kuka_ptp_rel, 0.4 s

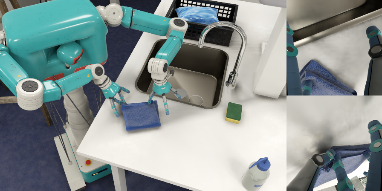R joints 87 3 -87 98 46 -65 76, 343 178 927, 38 43 -82, 56 60 57, 0, tips 0 -7 126, 76 0 122, 0 5 127, -76 0 122. L joints 45 68 -46 116 -112 95 123, 422 360 936, 11 15 -98, 32 93 17, 126, tips 0 73 123, 90 0 114, 0 -74 122, -95 0 110. Torso joints 481. Camera 1139 -107 1923, -60 29 -75, 45 90 0

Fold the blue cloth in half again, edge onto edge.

R: PTP_REL {A1 -0.19, A2 -1.32, A3 -0.02, A4 -3.25, A5 0.45, A6 1.31, A7 -1.59}
R: GRIP(0.5)
L: SET_middle({middle_x 0.0, middle_y 1.0, middle_z 0.4})
